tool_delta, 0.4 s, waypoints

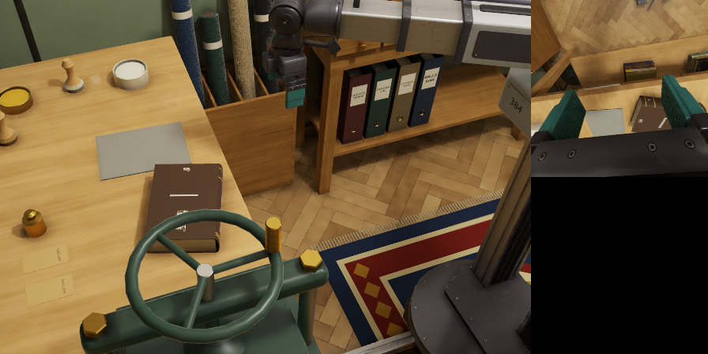R 43 835 1044, 0 100 0, 35 0 -94, 94. Base. Camera 1024, 0 73 68, 100 0 0

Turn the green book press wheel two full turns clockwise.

R500500392
